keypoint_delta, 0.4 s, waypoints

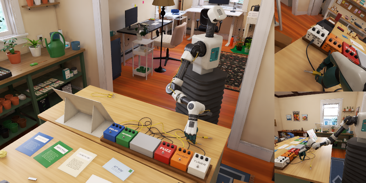R 367 1009 1175, 16 99 -7, -45 0 -89, 2, tips 14 33 124, 18 55 126, 6 45 63, -10 42 56, -22 42 51. Base. Camera 1051, 0 48 88, 100 0 0

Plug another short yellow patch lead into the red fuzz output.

R499492500498500496502500504t503516494i501484494m500500500r500500500l501499500 B500500500
